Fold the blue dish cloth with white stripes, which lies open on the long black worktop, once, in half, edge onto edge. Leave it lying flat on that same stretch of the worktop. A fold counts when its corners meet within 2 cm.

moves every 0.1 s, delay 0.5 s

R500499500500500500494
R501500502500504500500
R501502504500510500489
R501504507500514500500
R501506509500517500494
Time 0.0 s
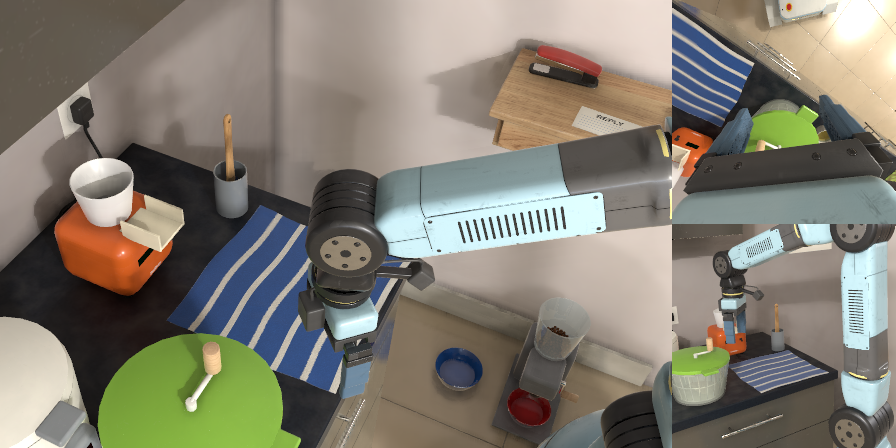C546 R511701384500600500535500406094e618613374

R501507510500519500500
R501508511500521500495
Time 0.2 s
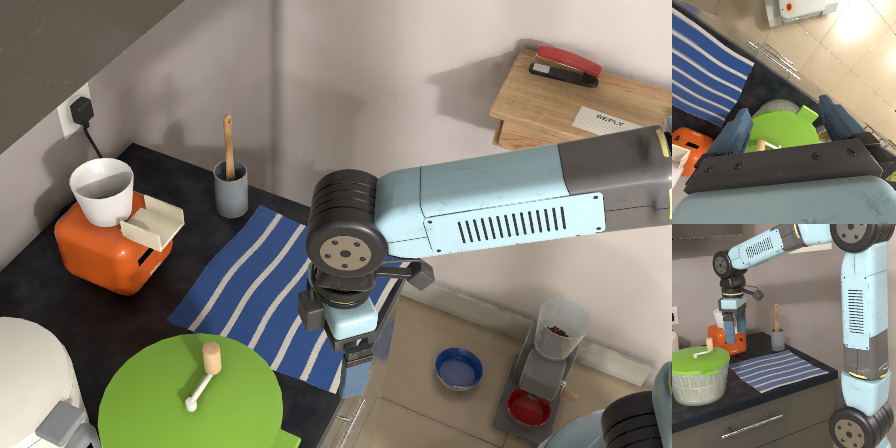C546 R511701384500600500534500406094e618613374

R501509512500523500500
R501511513500524500494
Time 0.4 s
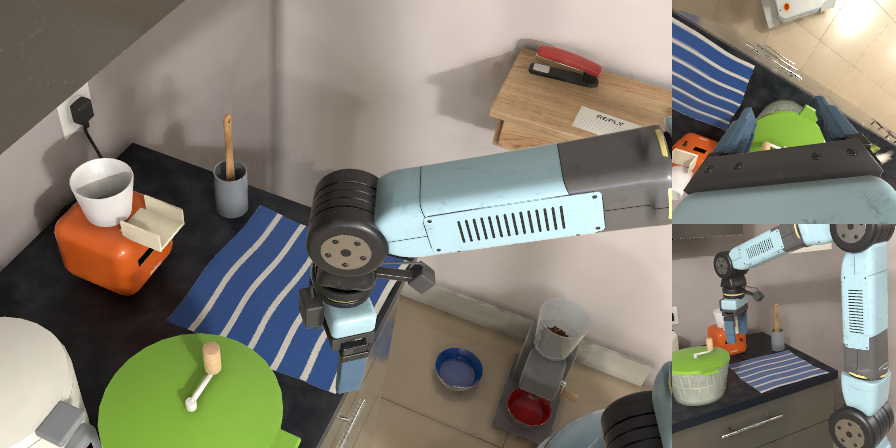C546 R512702385500600500526500403083e618613374

R501512513500526500500
R501513513500527500495
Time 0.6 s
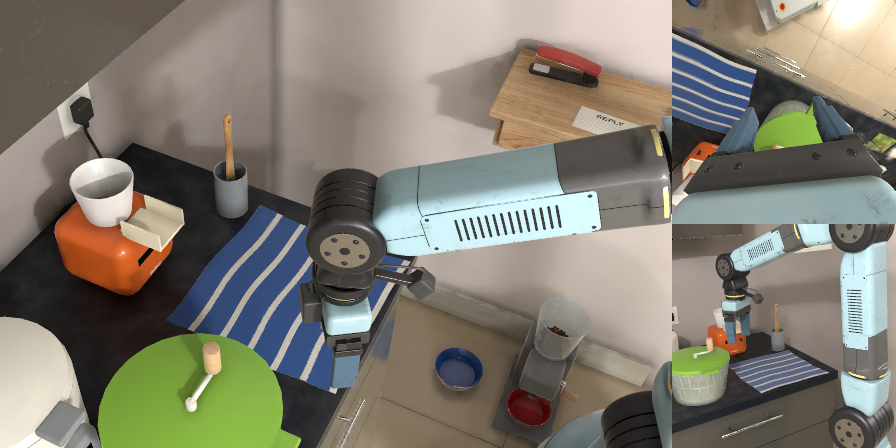C546 R512703387500600500516500401077e618613374

R501513512500527501500
R501514512500528500494
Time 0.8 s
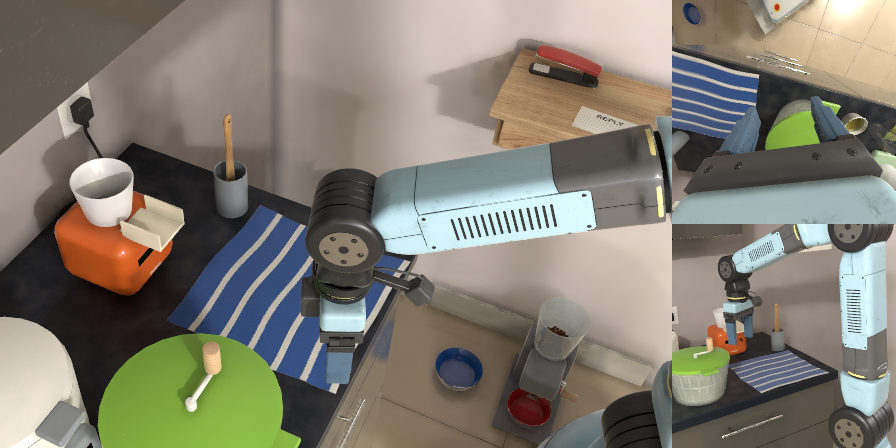C546 R512705390500600500497500400072e617613375

R502514512500529500500
R501515511500530500495
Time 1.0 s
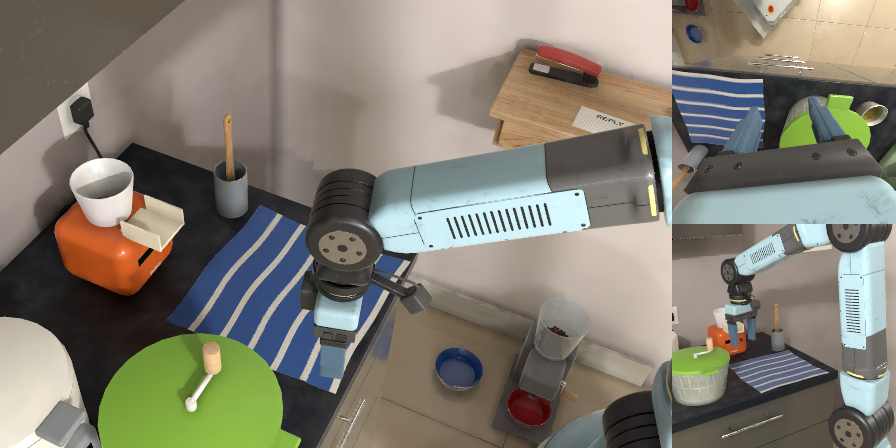C546 R512708392500600500479500402066e616613375

R501514510500531500500
R501515510500531500494
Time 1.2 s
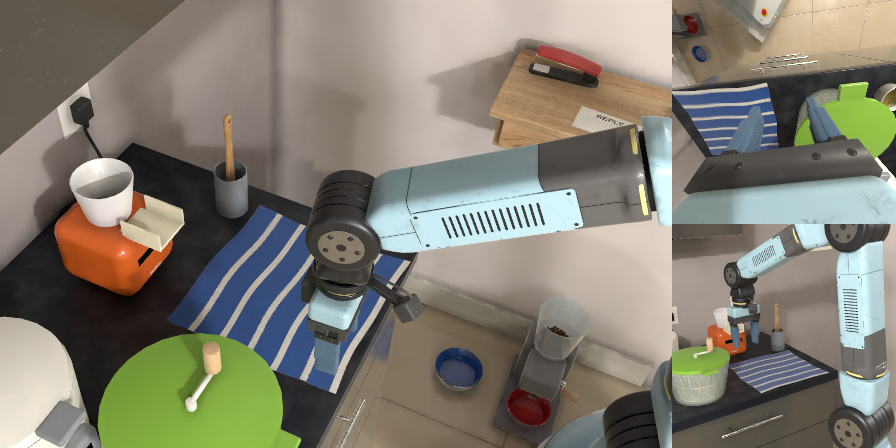C546 R512711395500600500460500408061e615613375

R501516510500531500500
R501516509500531500495
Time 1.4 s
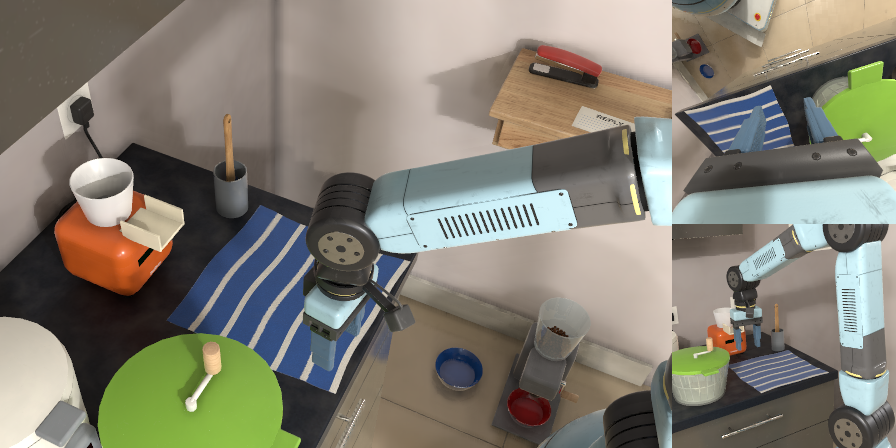C546 R512714398500600500442500419055e613613376

R501516508501530500500
R502516508501530500494
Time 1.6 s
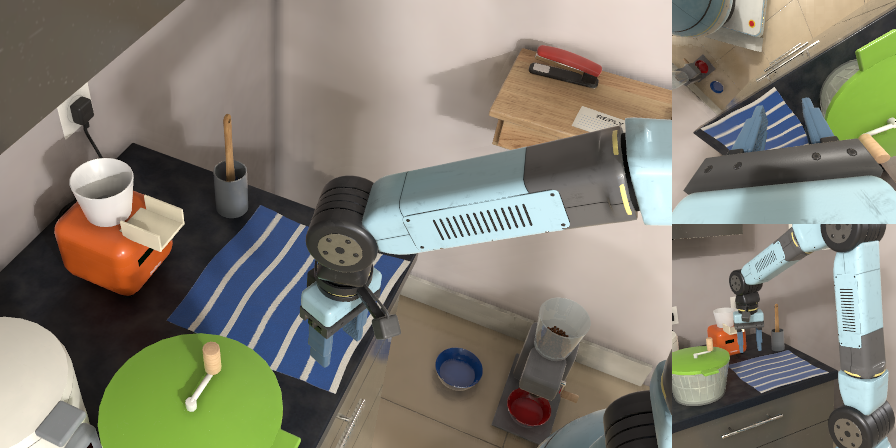C546 R513718400500600500425500434050e612613376

R501517508500530500500
R500517507500530500500
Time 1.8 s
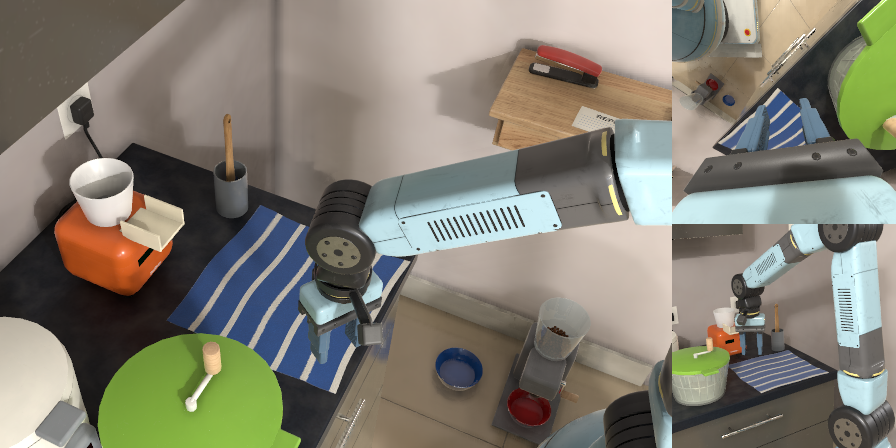C546 R513721402500600500412500453044e610614377

R500517506500529501500
R501517506500528501500
